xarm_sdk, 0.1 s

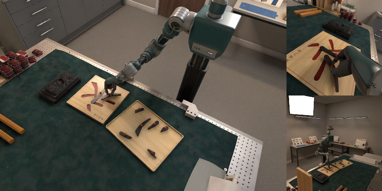R 425 -411 854, 38 4 -92, 16 -99 2, 2, tips 15 34 124, 16 57 126, 6 45 64, -10 42 58, -22 41 52. Base. Camera 1005 107 1811, -56 -26 -78, -50 86 7
arm.set_servo_cartesian([424.6, -411.4, 853.8, 178.6, -22.6, 9.9])
arm.set_gripper_position(15)
arm.move_thumb(15.1, 34.2, 124.4)
arm.move_index(15.9, 56.7, 125.8)
arm.move_middle(6.5, 45.1, 64.4)
arm.move_ring(-10.4, 41.7, 57.9)
arm.move_little(-21.6, 41.5, 52.3)
base.move(0.0, 0.0, 0.0)

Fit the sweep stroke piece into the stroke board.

arm.set_servo_cartesian([424.8, -411.4, 852.5, 178.6, -22.6, 9.9])
arm.set_gripper_position(0)
arm.move_thumb(15.9, 42.0, 122.2)
arm.move_index(17.0, 48.7, 123.1)
arm.move_middle(6.5, 45.0, 64.2)
arm.move_ring(-10.5, 41.9, 57.8)
arm.move_little(-20.9, 40.8, 52.9)
base.move(0.0, -0.2, 0.0)
